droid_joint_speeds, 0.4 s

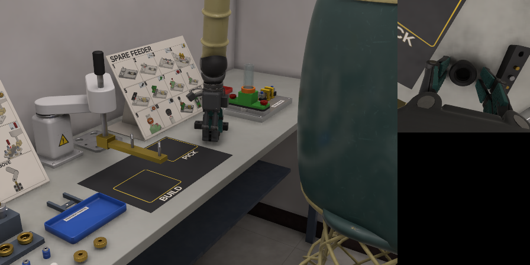R joints 134 -9 -6 126 52 -14 111, 579 -227 874, 0 0 -100, 33 -94 0, 68. Torso joints 685. Base. Camera -132 960 1449, 50 -78 -38, -84 -54 0

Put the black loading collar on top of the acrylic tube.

[0.00, 0.00, 0.00, 0.00, 0.00, 0.00, 0.00, 0.64, 0.000, 0.000, 0.000, 0.000]
